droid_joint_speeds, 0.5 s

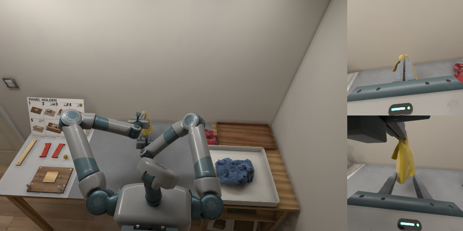R joints 106 -6 -124 112 -153 84 -40, 652 136 154, 90 17 -39, 11 -98 -17, 57. L joints 117 35 -124 125 -153 70 114, 725 156 266, 91 -4 -41, -3 -100 4, 3. Torso joints 653. Base. Camera -355 -85 1349, 71 2 -70, 5 -100 2

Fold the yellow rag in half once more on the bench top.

[0.13, 0.45, 0.14, 0.41, 0.15, -0.44, -0.05, 0.56, 0.04, 0.49, 0.16, 0.07, 0.07, -0.66, -0.65, 1.00, -0.003, 0.000, 0.000, 0.000]
